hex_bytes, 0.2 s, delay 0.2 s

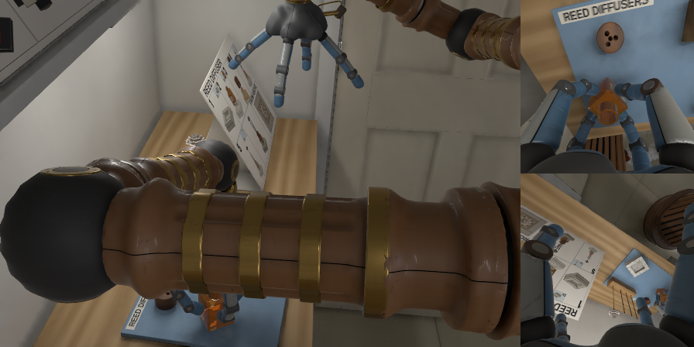R 86 492 1180, 0 100 0, -33 0 -94, 195, tips 0 -109 179, 146 0 157, 0 109 179, -146 0 157. L -64 729 730, 0 100 0, -44 0 90, 46, tips 0 33 179, 32 0 178, 0 -33 178, -33 0 178. Camera 787, 1 53 85, 100 -2 0

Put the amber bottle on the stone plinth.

8008008008008008000E48007F47D98338007E18008637CB7CD8007E17FA8027B180380088CD75800800800800800800800800800800800800
